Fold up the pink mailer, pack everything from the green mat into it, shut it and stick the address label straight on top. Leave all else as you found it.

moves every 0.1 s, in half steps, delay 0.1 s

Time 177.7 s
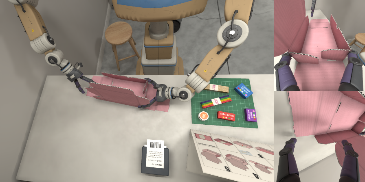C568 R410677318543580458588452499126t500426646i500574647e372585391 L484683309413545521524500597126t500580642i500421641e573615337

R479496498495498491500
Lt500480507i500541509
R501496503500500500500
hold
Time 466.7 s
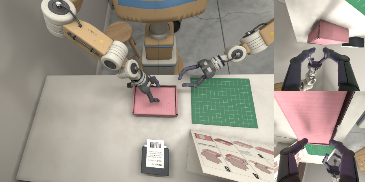C568 R504664303545589488508509599058t500460646i500535647e432576339 L536666316416546472537511408019t500517646i500481647e635598353

R483478469464500502500t500512500i500494500 L494482480521482487500t500494500i500506500
R483480469463500504500t500506499i500488497 L491486476521482487500t500494500i500506500
R485480469463500504500t500503500i500497500 L491488476521484487500t500494500i500506500
R488482468464502502500t500509498i500488497 L491488476520484489500t500495500i500506500
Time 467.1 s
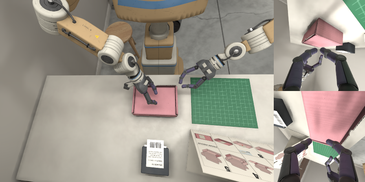C568 R501660296543584466507534594037t500471646i500524646e428573340 L535664312424557469549520415004t500509646i500488647e634593349

R488486467466502503500t500502500i500503501e495500502 L490488478520484489500i500506500
R486492461466500503500 L489490476519484486500t500497499i500505498
R486498457463500504500 L488488473519484486500t500487493i500519490
R483506453464500502500 L489488476521484487500t500476486i500533478
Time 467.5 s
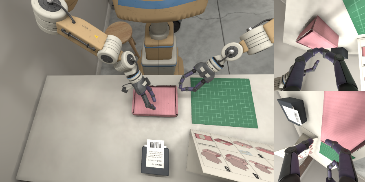C568 R498658287541574447506555583035t500473646i500525646e427573341 L533662306432567469560527425000t500506646i500493647e629588344

R485510450464500502500e489554500 L488488477521482487500t500469478i500542466e456464466
R486512448464500502500e488566503 L489486476521482487500t500470479i500542467
R485514450463502504500e491572505 L489486476521484487500
R488516447463502504500e499576508 L489484476520484489500
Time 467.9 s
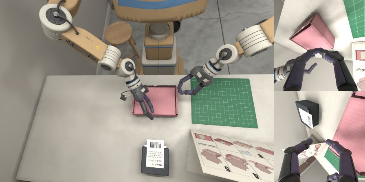C568 R496661276539561431505574567037t500473646i500526647e425582341 L532661301442576472571532437000t500503645i500493646e621582337

R491524446464500502500e508586512 L491490476520484489500
R495526441470500500500e523582512 L493488477519484486500
R499532443478500501500 L493492477519484486500
R505532450487500501500 L494494480516486489500
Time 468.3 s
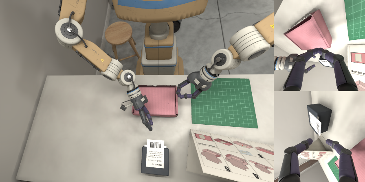C568 R494666264538545419503587550037t500473646i500527647e426597343 L530659295451584478580533451000t500503645i500493646e612576333

R506530457491500500500 L493492482512490492500
R505520474 L495494491506494496500
hold
hold
